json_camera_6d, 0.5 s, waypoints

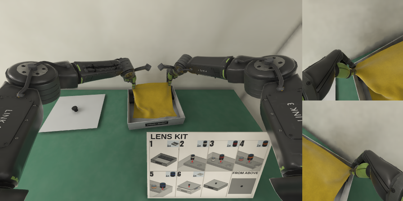R 109 -108 749, -6 68 73, -12 -73 67, 0, tips 11 42 125, 19 51 126, 6 45 63, -10 43 56, -22 42 51. L -104 -90 733, 5 67 74, 17 72 -67, 0, tips 12 -39 125, 18 -53 126, 7 -45 63, -10 -43 56, -22 -42 51. Base. Camera 621, 0 -68 -73
{"right": {"position": [0.109, -0.108, 0.749], "rotation": [-0.991, 0.043, -0.128, -0.119, -0.732, 0.671], "gripper": 0.000, "thumb": [0.011, 0.042, 0.125], "index": [0.019, 0.051, 0.126], "middle": [0.006, 0.045, 0.063], "ring": [-0.010, 0.043, 0.056], "little": [-0.022, 0.042, 0.051]}, "left": {"position": [-0.104, -0.090, 0.733], "rotation": [0.985, -0.159, 0.071, 0.165, 0.725, -0.669], "gripper": 0.000, "thumb": [0.012, -0.039, 0.125], "index": [0.018, -0.053, 0.126], "middle": [0.007, -0.045, 0.063], "ring": [-0.010, -0.043, 0.056], "little": [-0.022, -0.042, 0.051]}, "base": [0.000, 0.000, 0.000]}

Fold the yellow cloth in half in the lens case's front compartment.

{"right": {"position": [0.117, -0.097, 0.692], "rotation": [-0.990, 0.050, -0.133, -0.127, -0.733, 0.668], "gripper": 0.000, "thumb": [0.016, 0.057, 0.120], "index": [0.020, 0.037, 0.120], "middle": [0.006, 0.044, 0.063], "ring": [-0.010, 0.043, 0.055], "little": [-0.021, 0.042, 0.051]}, "left": {"position": [-0.098, -0.079, 0.675], "rotation": [0.926, -0.353, 0.137, 0.356, 0.686, -0.634], "gripper": 0.000, "thumb": [0.016, -0.054, 0.121], "index": [0.019, -0.039, 0.122], "middle": [0.007, -0.045, 0.063], "ring": [-0.010, -0.043, 0.056], "little": [-0.021, -0.042, 0.051]}, "base": [0.000, 0.000, 0.000]}
